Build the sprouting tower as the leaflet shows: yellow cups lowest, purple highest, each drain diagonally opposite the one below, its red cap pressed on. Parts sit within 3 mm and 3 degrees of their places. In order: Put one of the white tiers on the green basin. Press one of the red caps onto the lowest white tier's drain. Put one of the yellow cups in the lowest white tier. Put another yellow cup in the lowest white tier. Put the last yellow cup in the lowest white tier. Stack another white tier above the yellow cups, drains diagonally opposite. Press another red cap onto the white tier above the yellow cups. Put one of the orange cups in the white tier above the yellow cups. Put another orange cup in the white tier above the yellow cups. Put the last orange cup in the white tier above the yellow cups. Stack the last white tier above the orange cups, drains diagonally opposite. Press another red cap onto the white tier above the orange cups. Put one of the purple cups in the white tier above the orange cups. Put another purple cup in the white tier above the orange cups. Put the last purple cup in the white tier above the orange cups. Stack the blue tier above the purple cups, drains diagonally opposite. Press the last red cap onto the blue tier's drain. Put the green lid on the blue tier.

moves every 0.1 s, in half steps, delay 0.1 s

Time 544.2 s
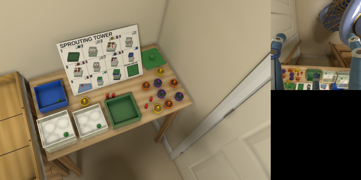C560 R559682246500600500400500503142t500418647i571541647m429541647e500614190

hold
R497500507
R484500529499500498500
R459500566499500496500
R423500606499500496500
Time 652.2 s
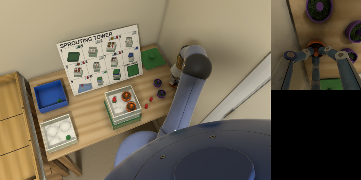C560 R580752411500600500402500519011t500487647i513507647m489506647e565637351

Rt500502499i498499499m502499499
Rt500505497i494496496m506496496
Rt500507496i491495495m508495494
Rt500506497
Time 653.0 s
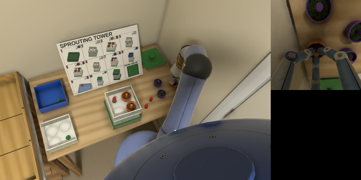C560 R580751411500600500402500519007t500489646i512507646m491505646e564637350

R456446465498494501500
R433438447498492501500
R418436436498490501500t500507496i491494495m509495495
R410436429500490500500t500508496i490494494m510495494
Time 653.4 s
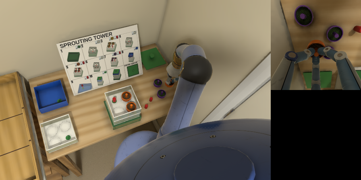C560 R567738401500600501401500514007t500489646i511507646m491505646e557626337

R407436429498488501500i489493494m510494494
R407438429498488501500
R407438429498488501500
R407438429498490501500
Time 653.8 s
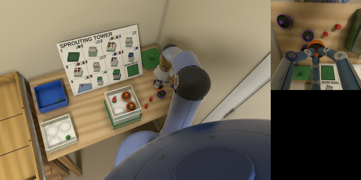C560 R550727388500600501400500506007t500489646i511507646m491505646e551618323

R406438430497490502500
R407446431496490501500
R412460432496490501500
R414476434498488501500
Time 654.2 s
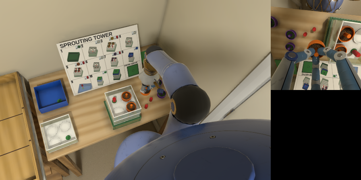C560 R530715374501600501400501499007t500489646i511506646m491505646e545614305

R416490434498488501500
R414506434498490501500
R414522434497490502500
R424534441497492502500
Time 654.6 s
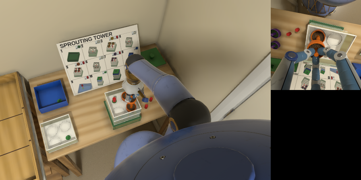C560 R510715359501600501400501491007t500489646i511506646m491505646e543613295

R441544456498494501500
R461544469498496501500
R478532483500496503500
R490518493500498503500
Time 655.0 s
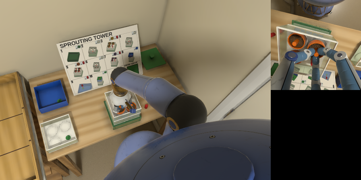C560 R501723352500600500401501487007t500489646i511506646m491505646e542613299

hold
hold
hold
R501504502
R501512502
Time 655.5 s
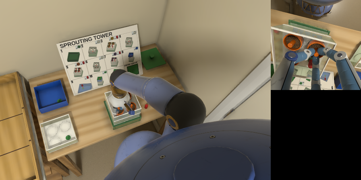C560 R501724351500600500401500487007t500489646i511506646m491505646e542614299

R501516502
R501514502
R500512500
R500508500
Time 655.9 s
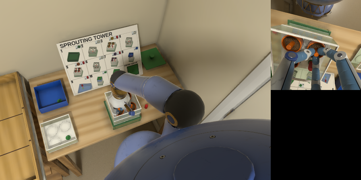C560 R501727352500600500401500487007t500489646i511506646m491505646e541614302

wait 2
Rt500506497i492495496m508496496
Rt500502499i497498499m503499499
Rt500499500i501500500m499500500
Rt500499500i501501500m499501500
Rt500498500i502501500m498501500
Rt500498500i502501500
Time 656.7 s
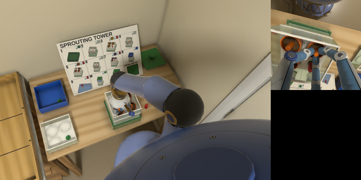C560 R501728352500600500401500487012t500487646i513508647m489506647e541614302

Rt500496500i503502500m497502500
Rm496502500
Rt500497500i501501500
R500500500
Rm499501500
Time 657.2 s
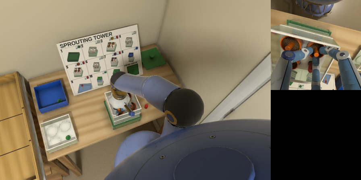C560 R501728352500600500401500487019t500483646i515509647m485508647e541614302

R500492500
R500482500
R500470500
R501462502
